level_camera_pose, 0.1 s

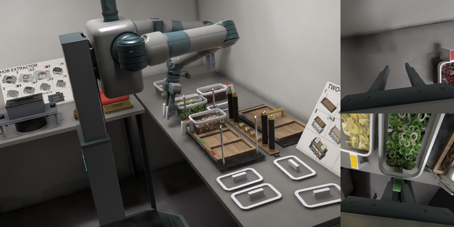R -102 744 1755, -25 96 -9, 37 1 -93, 22. L 170 703 2304, 0 100 0, 32 0 -95, 58. Base. Camera 820, -5 39 92, 99 12 0
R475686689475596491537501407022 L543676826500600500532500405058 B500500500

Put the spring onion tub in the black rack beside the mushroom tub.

R474667688476597491538500407000 L542676826
